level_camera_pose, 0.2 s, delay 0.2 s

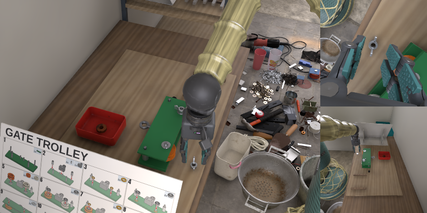R 102 798 602, 1 100 0, -99 1 11, 40. Camera 875, 1 72 70, 100 -1 0
R526700400501600500401501511040

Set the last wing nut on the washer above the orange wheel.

R526700400500600500400500509040
